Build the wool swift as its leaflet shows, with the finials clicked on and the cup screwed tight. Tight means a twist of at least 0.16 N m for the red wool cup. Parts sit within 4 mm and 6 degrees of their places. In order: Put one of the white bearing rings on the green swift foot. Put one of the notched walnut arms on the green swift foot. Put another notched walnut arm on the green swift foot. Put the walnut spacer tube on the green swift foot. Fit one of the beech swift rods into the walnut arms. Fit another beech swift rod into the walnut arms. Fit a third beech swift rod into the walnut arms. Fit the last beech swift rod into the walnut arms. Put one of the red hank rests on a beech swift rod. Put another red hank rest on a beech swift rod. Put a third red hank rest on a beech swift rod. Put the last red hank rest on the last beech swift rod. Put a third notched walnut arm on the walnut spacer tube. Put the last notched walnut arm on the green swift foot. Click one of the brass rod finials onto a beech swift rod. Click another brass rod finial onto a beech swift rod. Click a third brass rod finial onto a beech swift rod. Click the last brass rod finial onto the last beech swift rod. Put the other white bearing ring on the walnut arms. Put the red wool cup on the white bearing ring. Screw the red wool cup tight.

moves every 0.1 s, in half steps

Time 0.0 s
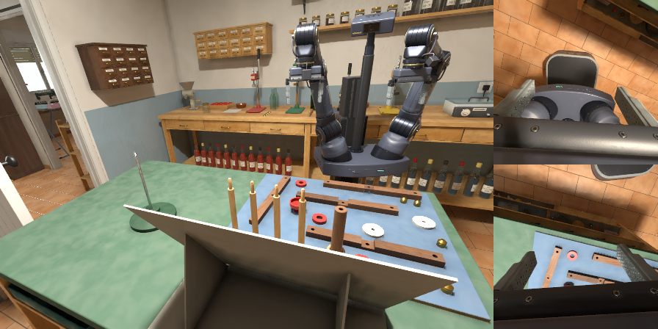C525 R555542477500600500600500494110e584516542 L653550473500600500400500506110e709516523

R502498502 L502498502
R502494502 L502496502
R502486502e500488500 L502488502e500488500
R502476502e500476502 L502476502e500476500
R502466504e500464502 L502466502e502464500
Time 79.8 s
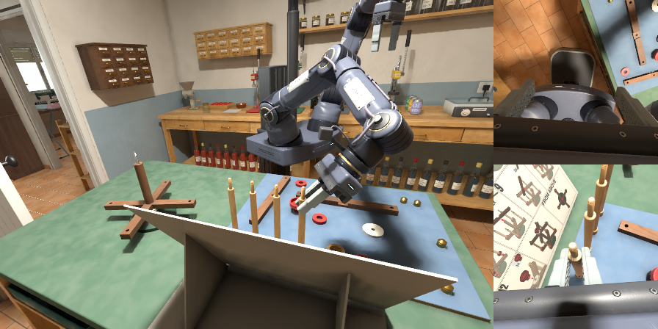C525 R525577355429571502502500600015e567508427 L615501458500600500420500440110e625467532

R496450502
R492448501
R476450498
R453454493
R425458493e469488492
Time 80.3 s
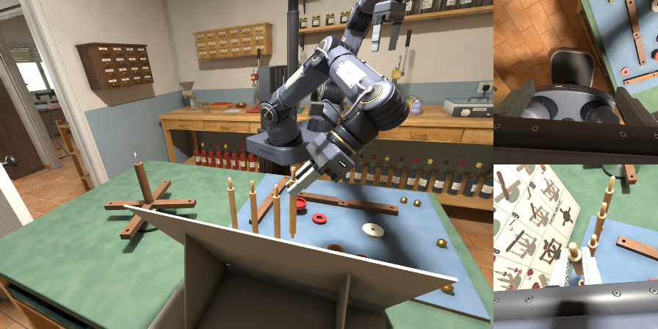C525 R517564353429571502502500600015e562502429 L615501458500600500420500440110e625467532

R410464496500502500500
R402468501498504500500
R398468505498504500500
R398470507500504502500
R396472509500506502500
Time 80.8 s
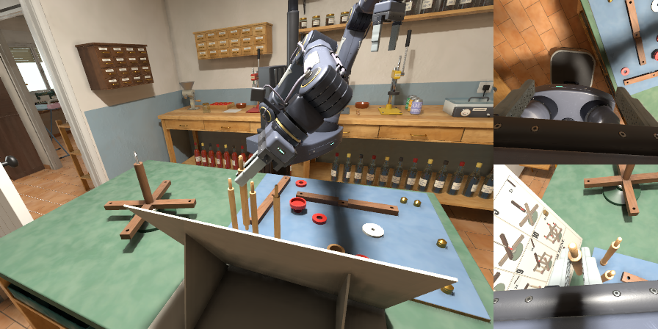C525 R490556353429571504506500600015e550499426 L615501458500600500420500440110e625467532

R399474513
R401476519500504500500
R404478527500506500500
R400480531498506500500
R400482533498504500500e458494499
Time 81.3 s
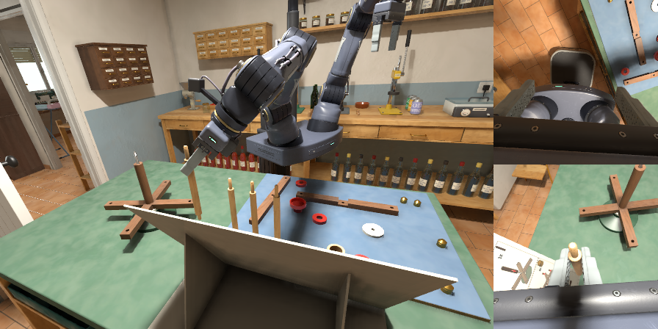C525 R462551359430571508511500599015e536496425 L615501458500600500420500440110e625467532

R402484535500504500500
R400484537500504500500
R400484539500504500500
R403488543500504502500
R399492547498506502500
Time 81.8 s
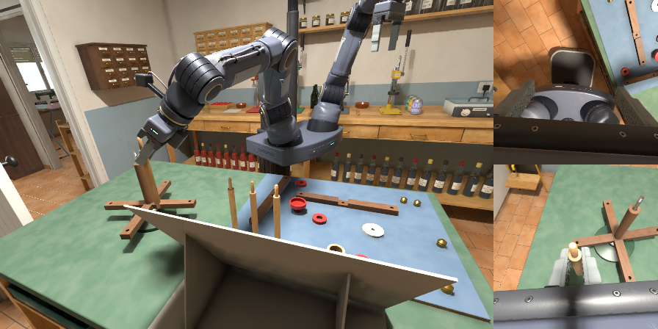C525 R435548369430571511515500599015e523495426 L615501458500600500420500440110e625467532

R403496549498506500500
R407496550500504500500
R410498554500504500500
R410502558500504500500
R410504560498504500500e452514503
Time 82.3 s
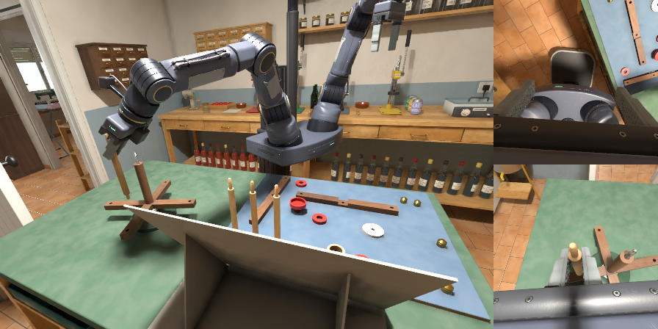C525 R409548384431571514520499598015e508497428 L615501458500600500420500440110e625467532

R410506562498504500500e450516503
R412512562500504502500
R416518562
R420524562
R428530561
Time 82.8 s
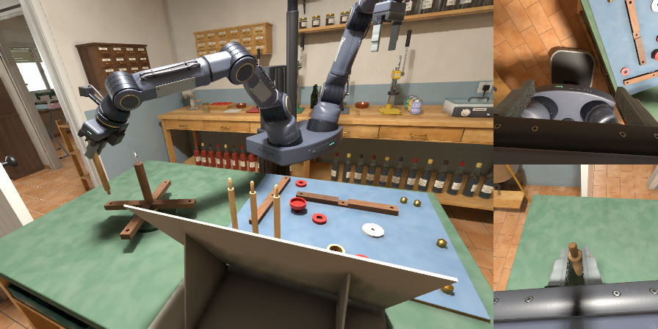C525 R387553398431571516522500598015e494501430 L615501458500600500420500440110e625467532

R438540556
R451544545
R470542530
R487534515
R496518506
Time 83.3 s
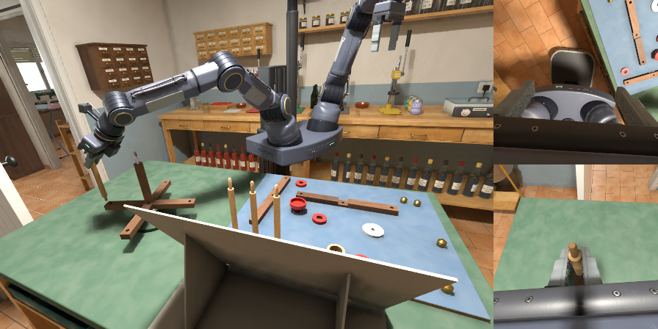C525 R376565408431570516522500598015e486507432 L615501458500600500420500440110e625467532

R500504504
hold
hold
R505498512500502498500
R509498519
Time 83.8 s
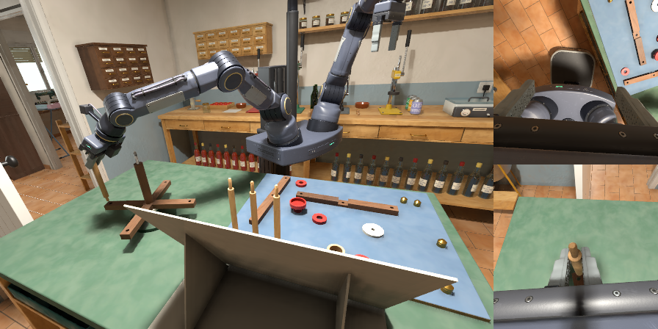C525 R376565410431571516523500597015e486506432 L615501458500600500420500440110e625467532

R507498516
hold
hold
hold
R512486501
R524476498
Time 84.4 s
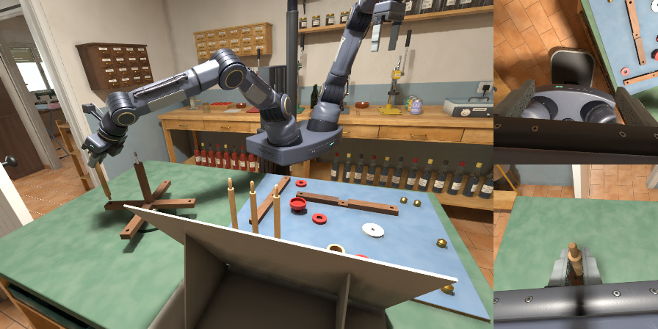C525 R377565411432571516523499597015e488504432 L615501458500600500420500440110e625467532

R530478496
R528488496
R516494497
hold
hold
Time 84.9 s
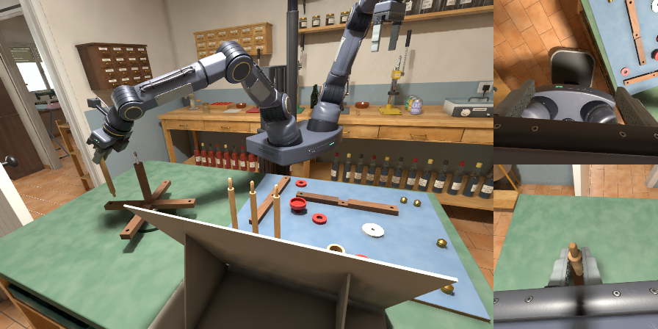C525 R383562409432571516523500597015e492501432 L615501458500600500420500440110e625467532

hold
hold
R498502502
R496506502
R494508500
R492506501498500502500
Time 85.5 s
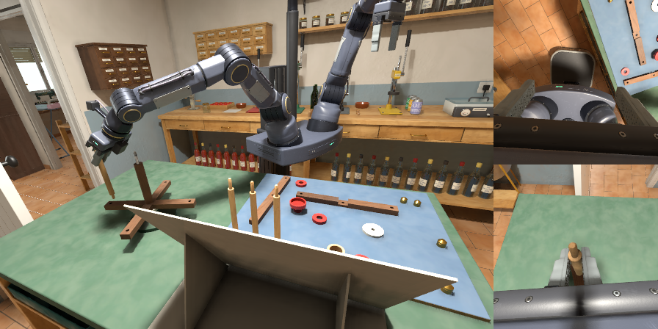C525 R382563409432571516523499597015e491502431 L615501458500600500420500440110e625467532

R494504502
R494504502500500500500
R494506500
R494508500
R494506500
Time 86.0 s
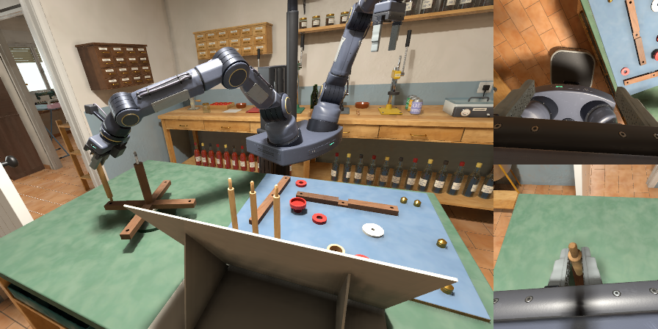C525 R380566408431571516523500597015e489504431 L615501458500600500420500440110e625467532

R496504500
R496506502
R496508502
R498508502
R500508502
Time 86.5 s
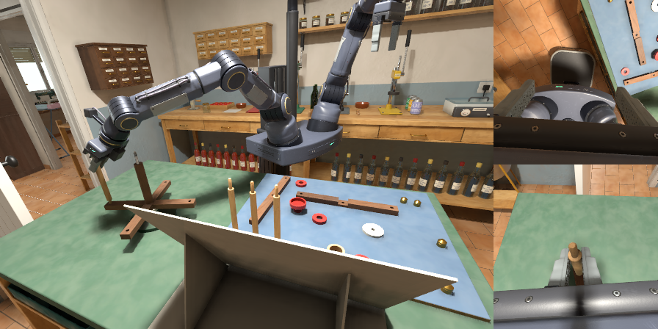C525 R379568408431571516523500597015e488506430 L615501458500600500420500440110e625467532

R502510502
R502508504
R500508504
R500508504
R500510504
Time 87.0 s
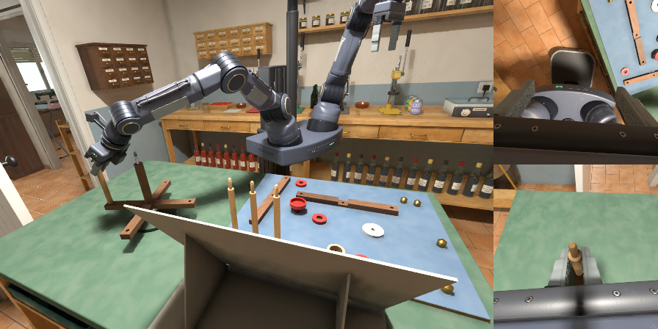C525 R379571408431571516523500597015e488507430 L615501458500600500420500440110e625467532

R500510504
hold
hold
R502498502
hold
hold
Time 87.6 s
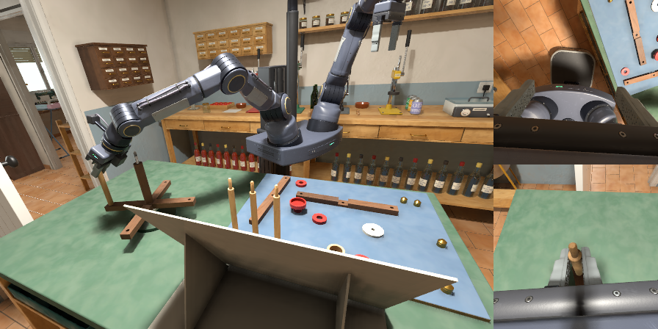C525 R379572408431570516523500597015e488508429 L615501458500600500420500440110e625467532

hold
R500498504500500500517
hold
hold
hold
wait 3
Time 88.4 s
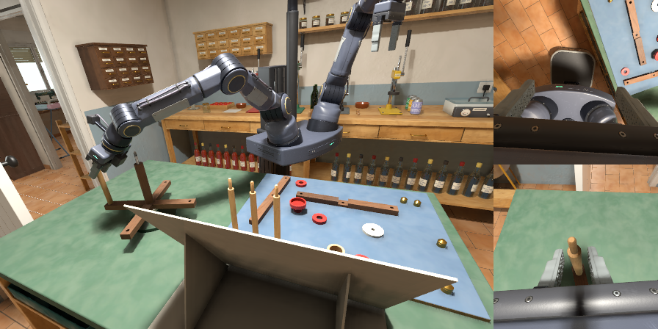C525 R379572408431570516523500597032e488508429 L615501458500600500420500440110e625467532

hold
R504490502
R512474501e512490497
R522456496
R536438492
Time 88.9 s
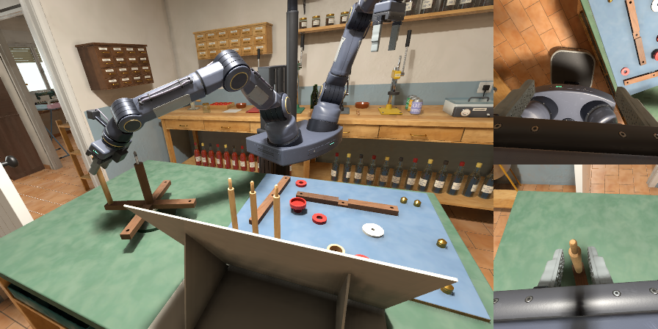C525 R380569408431570516523500597032e491505429 L615501458500600500420500440110e625467532

R551434486
R569438477
R582446470500500500504
R590456470
R594464469500500500500
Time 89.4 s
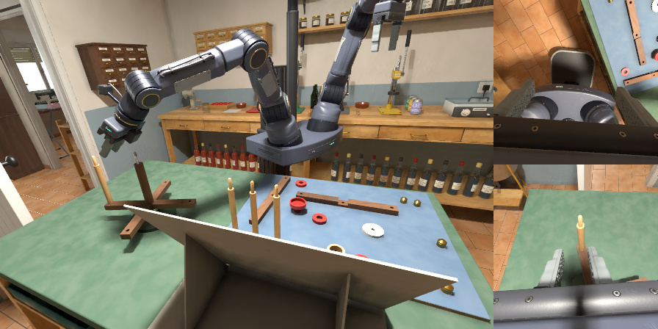C525 R400552400431570516522500597032e505492432 L615501458500600500420501440110e625467532

R598472467500498500500e565470508
R598480469e565476506
R598486471500498500500e561480510
R600490471e557480512
R600492471500498500500e555486510
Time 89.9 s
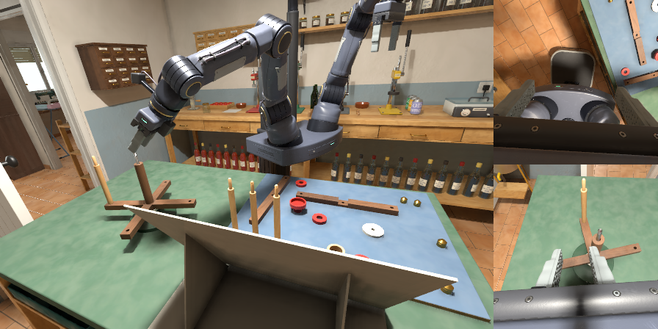C525 R427547391430570514520500598036e522485435 L615501458500600501420501440110e625467532

R602494469e555490508
R604500469502498500500e553496506
R602502469502498498500e552498504
R600506471500498498500
R602508471500498500500
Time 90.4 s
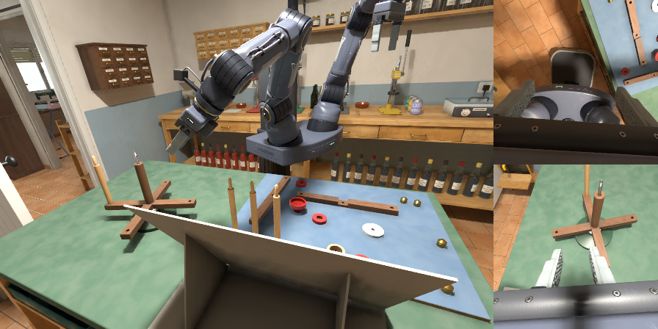C525 R455548381430571513518500598036e537483437 L615501458500600500420500440110e625467532

R601508475500498500500
R599508475500498500500
R597510475500498500500
R594514473500498500500
R596518471500496498500e545526491
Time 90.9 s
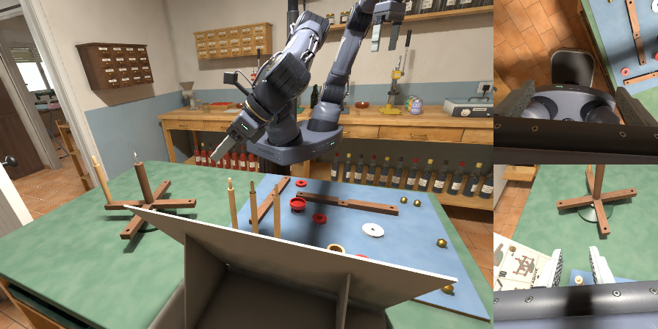C525 R479550374430570511516500599036e549486437 L615501458500600500420500440110e625467532

R596522471
R596522471500498500500
R596526473500498500500
R592532474
R586540474500498500500
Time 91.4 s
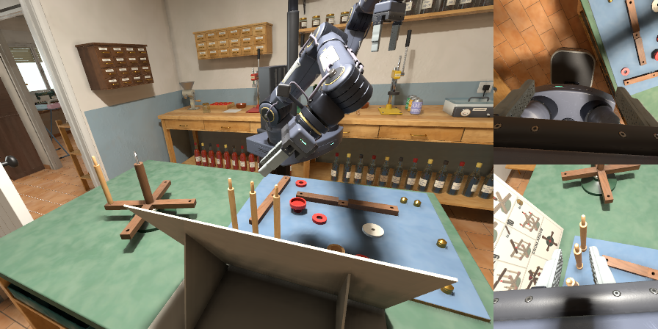C525 R508558365430570510514500599036e561495434 L615501458500600500420500440110e625467532

R578548473
R557552480
R533556488
R508546497
R492536503e507518491
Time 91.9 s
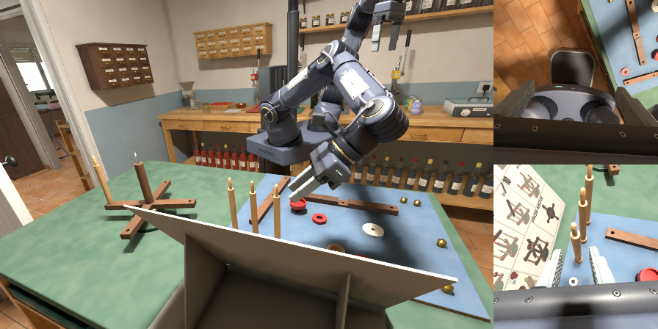C525 R521573359429570510513500599036e566506428 L615501458500600500420500440110e625467532

R486522503e506512498
R492508503
hold
hold
R482504505
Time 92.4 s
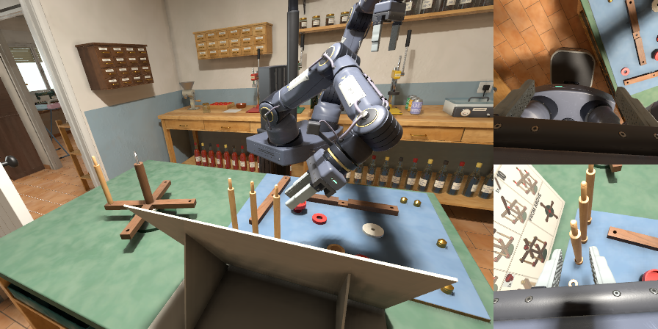C525 R520576360430570510513500599036e567507428 L615501458500600500420500440110e625467532

R464512508498498498500
R459516509
R468512506
R482508505
hold
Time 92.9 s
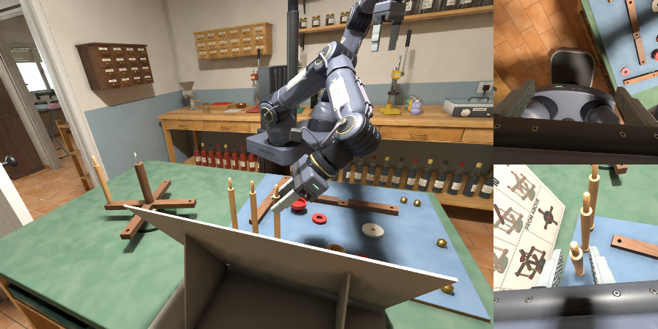C525 R511579361430571508512500599036e564506427 L615501458500600500420500440110e625467532

hold
R500496502500500500464
hold
R500498502
hold
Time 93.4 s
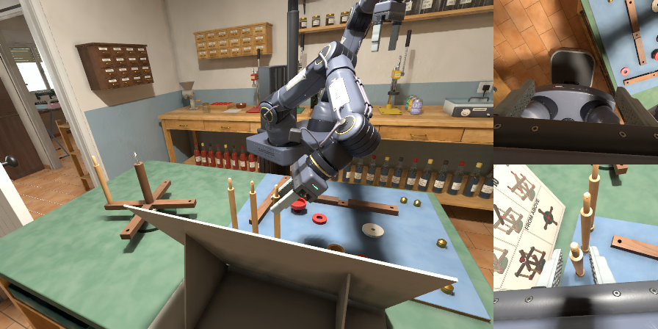C525 R511579361430571508512500599029e564506427 L615501458500600500420500440110e625467532

hold
hold
hold
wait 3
R500480504
R498462504
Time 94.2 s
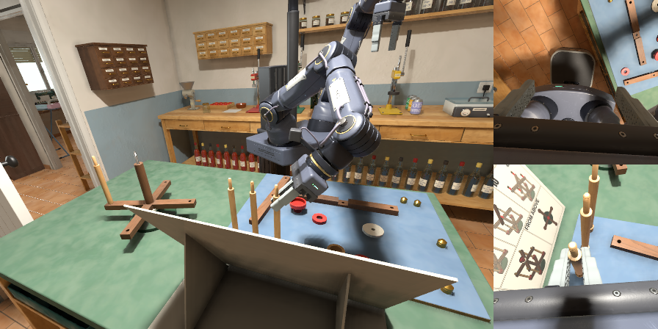C525 R511578361430571509512500599015e564506427 L615501458500600500420500440110e625467532

R498454504
R497452508
R488456525
R475458542
R460460559500504502500
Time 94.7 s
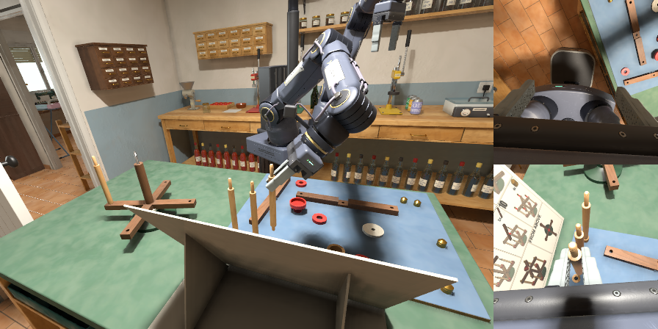C525 R508567365430571508512500599015e562497433 L615501458500600500420500440110e625467532

R445462572500506502500e489450541
R435466577500506500500e483450541
R431470575500508500500e475454538
R425472571500508500500e470460530
R420476566500508500500e468466526
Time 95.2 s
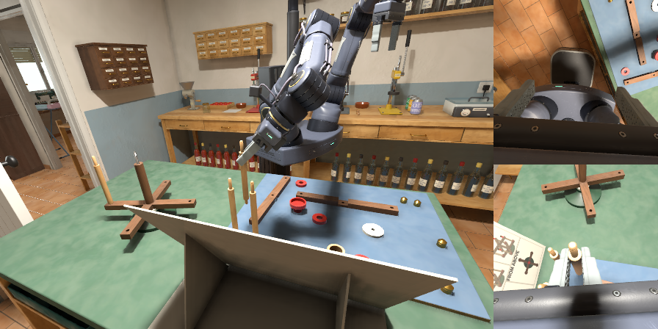C525 R490558385431571512518500598015e556483444 L615501458500600500420500440110e625467532

R416480560500508500500e463474519
R412486556502508502500
R409492548500508502500
R405496545500506500500
R404502537500506500500
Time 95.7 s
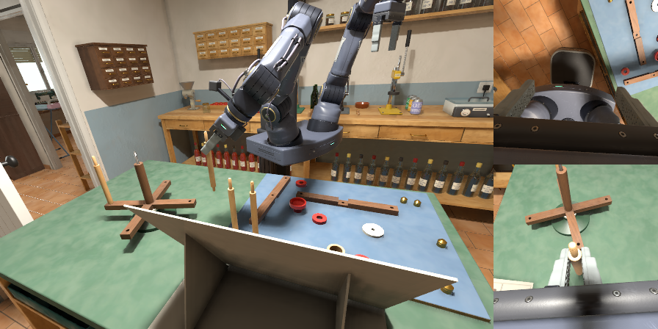C525 R466555399432571518525500597015e544478446 L615501458500600500420500440110e625467532

R408512530500506500500
R417524522500506500500
R429532513
R452534507498502502500
R474528508
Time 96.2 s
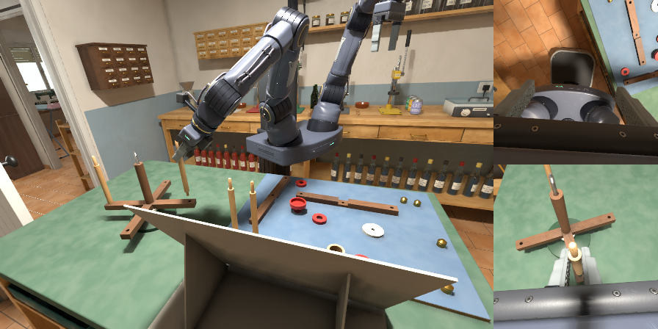C525 R446562403433571521530499596015e534482438 L615501458500600500420500440110e625467532

R492514505
R498502504
hold
hold
R502500502
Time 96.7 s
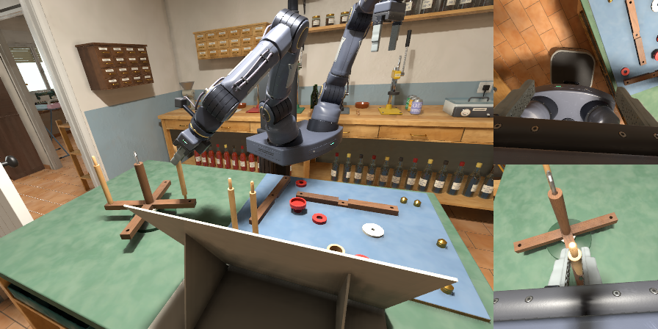C525 R443565404432570521530500595015e533483437 L615501458500600500420500440110e625467532

R506502502500500498500
R508502501
R508502503
R510504503
R508506503e512506495
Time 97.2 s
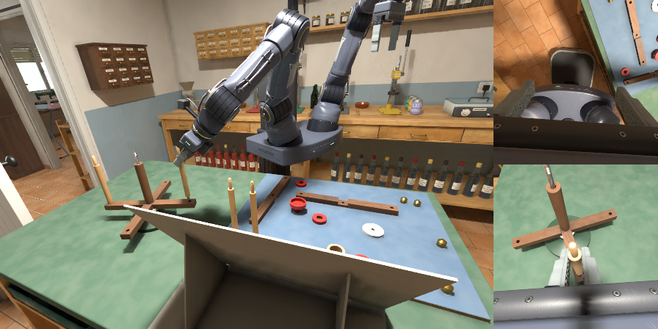C525 R445566404433571521530500596015e534483437 L615501458500600500420500440110e625467532

R506508504e510506493
R504508502e504506494
R502510502e501506492
R500510504e499506492
R498510504e500506494
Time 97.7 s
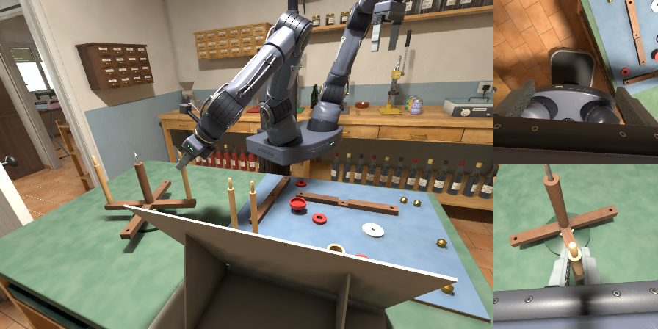C525 R446569404433571521530500595015e535485435 L615501458500600500420500440110e625467532

R500510502e500506494
R500508502e502506494
R500508502e502506494
R500508504e502506494
Re502504496
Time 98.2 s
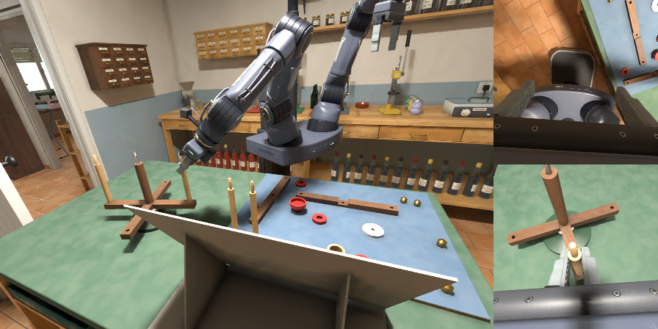C525 R446572403433571521530500595015e535486433 L615501458500600500420500440110e625467532

hold
hold
hold
hold
hold
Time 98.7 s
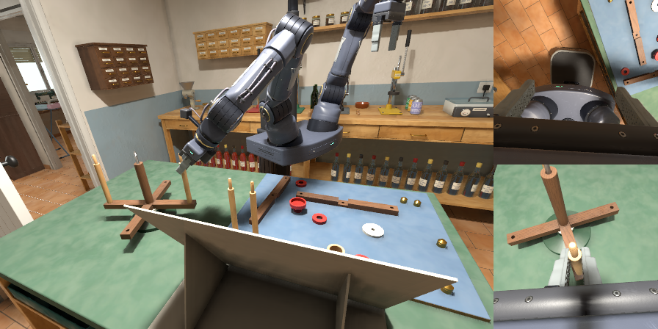C525 R446572404433571521530500595015e535487433 L615501458500600500420500440110e625467532

hold
R500500502500500498517
hold
hold
hold
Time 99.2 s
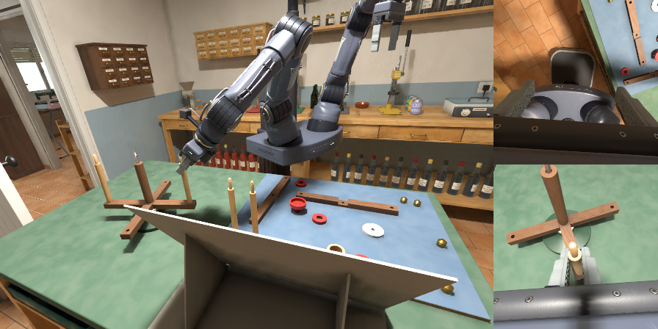C525 R446572403433571521530499595017e535487433 L615501458500600500420500440110e625467532

hold
hold
hold
hold
R508492501
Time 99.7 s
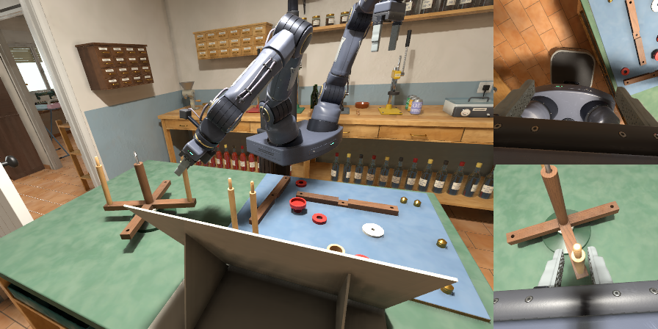C525 R446572403433572521530499595032e535487433 L615501458500600500420500440110e625467532

R518480499
R537470491
R559464484
R577462477500496502500
R588464472500492502500
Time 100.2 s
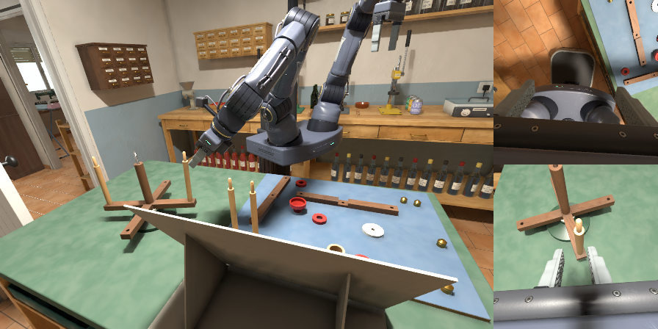C525 R461564398432571519527500596032e541482439 L615501458500600500420501440110e625467532

R594468469500490500504e548490529
R594474467500490500500
R594480463500490500500
R593484458500490500500
R593494454500488500500
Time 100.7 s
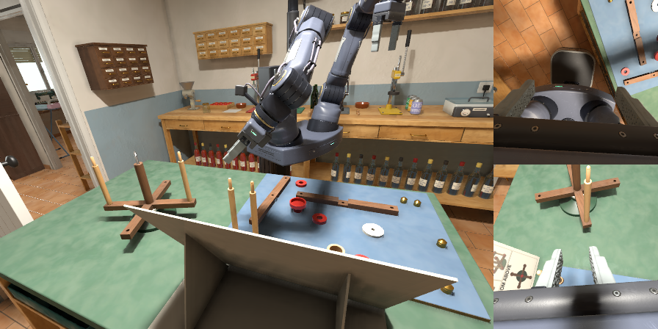C525 R487558387431571512517500598036e553481445 L615501458500600500420500440110e625467532

R591504448500488500500
R580520444500488500500e541536477
R574536439500488500500
R556550442500490500500
R533556450498492500500
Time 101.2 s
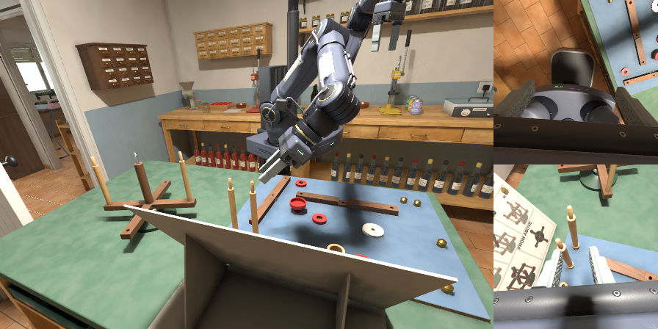C525 R506568371429571505507500600036e562491439 L616501458500600500420500440110e625467532

R511552461
R497540480
R491526493
hold
hold
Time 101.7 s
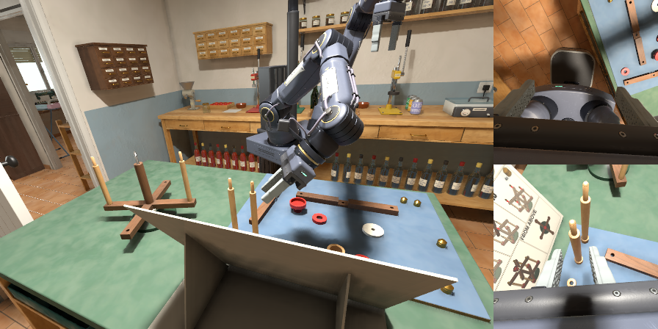C525 R506576366429571504506500600036e563498432 L615501458500600500420500440110e625467532

hold
R500498502
R496500502
R480506503
R464514504502500500500
R460516503
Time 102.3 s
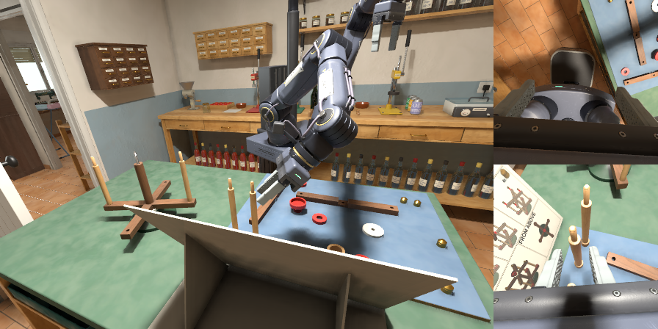C525 R502577366429571505506500600036e561499431 L615501458500600500420500440110e625467532

R466514502
R480508503
hold
hold
R500496502498500500464
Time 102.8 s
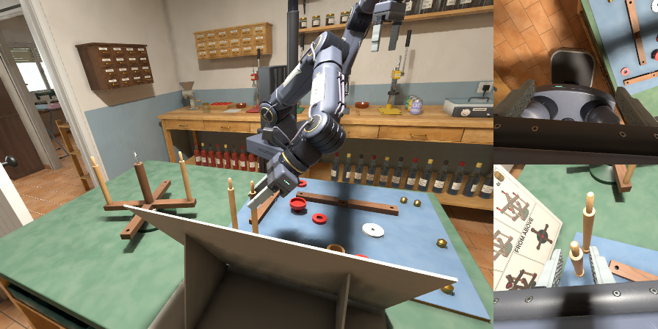C525 R498580366429571505506499600036e560500429 L615501458500600500420500440110e625467532

hold
hold
R500498504
hold
hold
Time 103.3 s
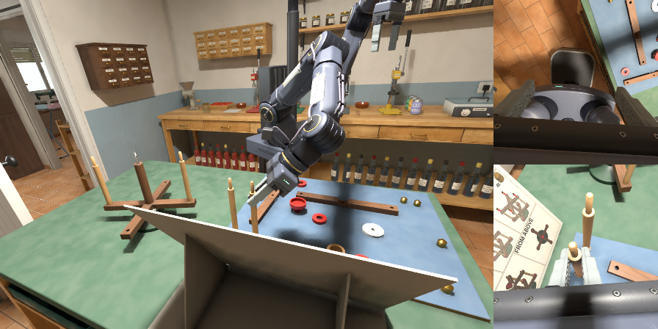C525 R497580367429571505506500600014e560499429 L615501458500600500420500440110e625467532

hold
hold
hold
hold
R498482502
R496464502
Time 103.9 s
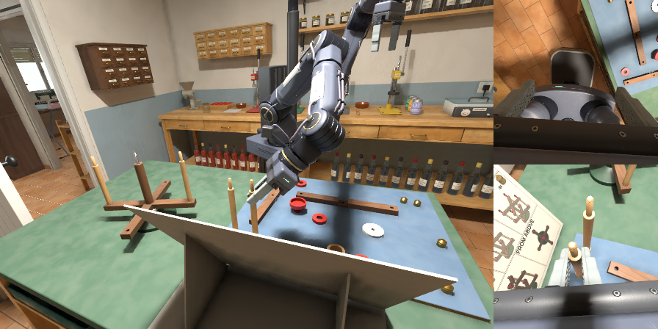C525 R497577366430571505506500600014e559499430 L615501458500600500420500440110e625467532

R496446502e495478514
R492436503e495476516
R476434496500498500500e481478509
R453440487
R429450483500498500500
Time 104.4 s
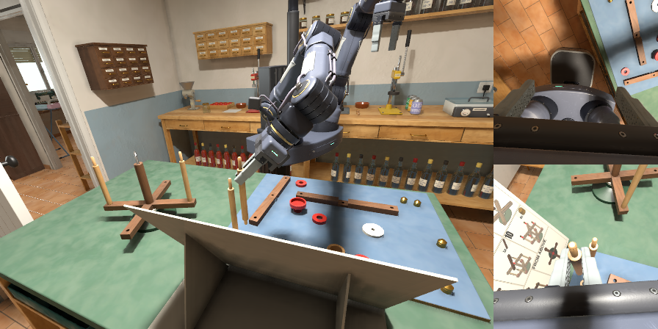C525 R490561364430571504505500600014e554492433 L615501458500600500420500440110e625467532

R415462484500496500500
R405470488500494500500
R401478493
R400482499498496502500
R400486505498494502500
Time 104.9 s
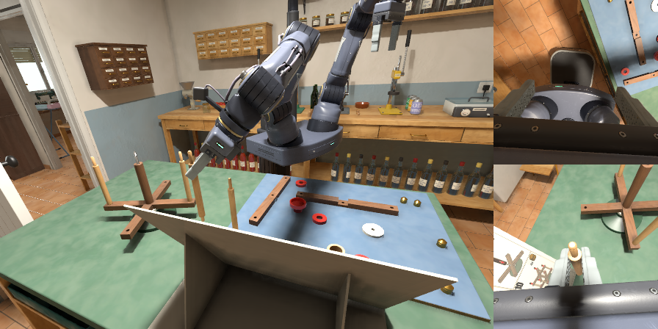C525 R463555361429571501501500600014e539492429 L615501458500600500420500440110e625467532

R402488509498494500500
R406492510500496500500e453508489
R403496513500496500500e451512487
R403500515500494500500e445514490
R401504517
